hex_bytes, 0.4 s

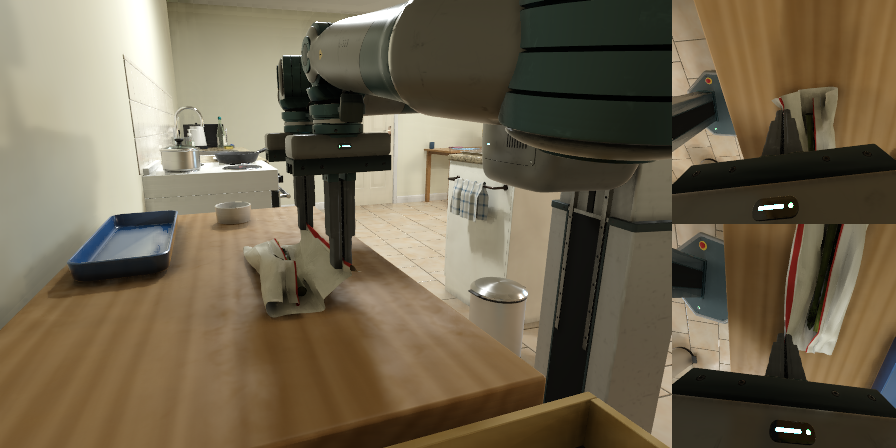R -61 179 729, 0 100 1, -96 0 -28, 2. L 3 177 518, 1 100 0, -95 1 -32, 2. Base. Camera 235, 0 24 97, 100 2 0

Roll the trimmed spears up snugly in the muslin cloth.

7F095371E84D8097D7FA27FF93D71985D80482AFA2800800800
